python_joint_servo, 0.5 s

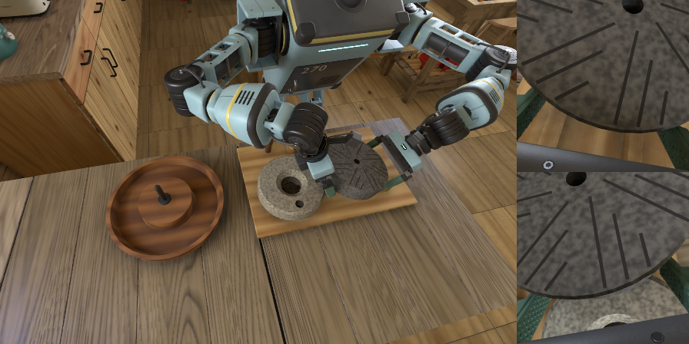R joints 123 50 -83 97 110 -81 141, 533 -202 101, 1 41 -91, 100 -5 -1, 110. L joints 120 26 -94 91 -62 43 -36, 538 -55 63, 0 -75 -66, -100 -1 1, 110. Torso joints 380. Base. Camera 818 -470 634, -52 17 -84, 26 96 3
right.servo_j([2.150, 0.880, -1.447, 1.701, 1.914, -1.421, 2.456])
right.gripper.move(0.110)
left.servo_j([2.092, 0.448, -1.638, 1.593, -1.086, 0.758, -0.630])
left.gripper.move(0.110)
torso.move(0.380)
base.move(0.000, 0.000, 0.000)

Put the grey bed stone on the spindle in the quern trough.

right.servo_j([2.127, 0.901, -1.414, 1.717, 1.950, -1.365, 2.440])
left.servo_j([2.140, 0.434, -1.628, 1.603, -1.081, 0.773, -0.582])
